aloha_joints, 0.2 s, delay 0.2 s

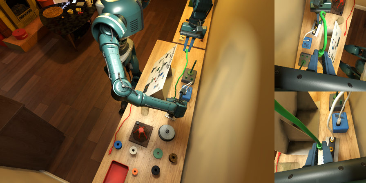R joints 66 55 -86 69 129 -75 -102, 475 -279 180, -15 68 -72, 98 21 0, 13. L joints 107 -2 -85 68 108 -87 -18, 454 -128 455, 0 -24 -97, -100 0 0, 13. Torso joints 494. Base. Camera 433 -781 996, -20 49 -85, 93 36 -1
[1.862, -0.040, -1.483, 1.185, 1.891, -1.514, -0.310, 0.12, 1.154, 0.962, -1.503, 1.202, 2.248, -1.301, -1.779, 0.12, 0.494, 0.000, 0.000, 0.000]

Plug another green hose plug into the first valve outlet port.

[1.820, -0.026, -1.521, 1.223, 1.873, -1.452, -0.304, 0.00, 1.106, 0.956, -1.489, 1.188, 2.272, -1.200, -1.727, 0.06, 0.495, 0.000, 0.000, 0.000]
